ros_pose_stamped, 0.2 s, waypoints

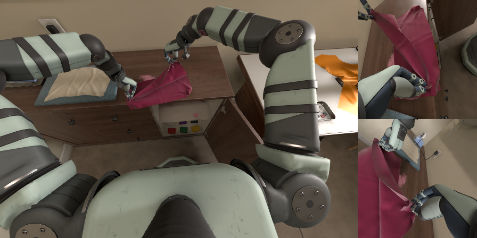R 629 -18 907, 7 0 -100, 47 88 3, 0, tips 13 38 101, 19 47 104, 4 46 103, -9 36 47. L 490 205 839, -33 33 -89, -62 63 46, 0, tips 13 -33 106, 23 -41 105, 7 -41 106, -8 -36 47. Camera 116 -5 1328, 42 -4 -91, -9 -100 0
right_pose: {position: {x: 0.6293, y: -0.0178, z: 0.9075}, orientation: {x: 0.242, y: 0.970, z: 0.009, w: 0.034}}
right_gripper: {position: 0.0000}
right_thumb: {thumb_x: 0.0132, thumb_y: 0.0382, thumb_z: 0.1012}
right_index: {index_x: 0.0190, index_y: 0.0473, index_z: 0.1042}
right_middle: {middle_x: 0.0044, middle_y: 0.0458, middle_z: 0.1030}
right_ring: {ring_x: -0.0091, ring_y: 0.0362, ring_z: 0.0466}
left_pose: {position: {x: 0.4895, y: 0.2051, z: 0.8391}, orientation: {x: 0.370, y: -0.898, z: -0.221, w: 0.091}}
left_gripper: {position: 0.0000}
left_thumb: {thumb_x: 0.0134, thumb_y: -0.0331, thumb_z: 0.1055}
left_index: {index_x: 0.0225, index_y: -0.0406, index_z: 0.1051}
left_middle: {middle_x: 0.0066, middle_y: -0.0410, middle_z: 0.1063}
left_ring: {ring_x: -0.0083, ring_y: -0.0360, ring_z: 0.0470}

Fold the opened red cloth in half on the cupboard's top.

right_pose: {position: {x: 0.6310, y: -0.0243, z: 0.9107}, orientation: {x: 0.243, y: 0.969, z: 0.010, w: 0.035}}
right_thumb: {thumb_x: 0.0145, thumb_y: 0.0470, thumb_z: 0.0972}
right_index: {index_x: 0.0182, index_y: 0.0419, index_z: 0.1020}
right_middle: {middle_x: 0.0052, middle_y: 0.0428, middle_z: 0.1019}
right_ring: {ring_x: -0.0091, ring_y: 0.0363, ring_z: 0.0465}
left_pose: {position: {x: 0.4969, y: 0.2036, z: 0.8490}, orientation: {x: 0.368, y: -0.905, z: -0.198, w: 0.084}}
left_thumb: {thumb_x: 0.0145, thumb_y: -0.0557, thumb_z: 0.0960}
left_index: {index_x: 0.0168, index_y: -0.0306, index_z: 0.1007}
left_middle: {middle_x: 0.0034, middle_y: -0.0291, middle_z: 0.0993}
left_ring: {ring_x: -0.0083, ring_y: -0.0358, ring_z: 0.0474}
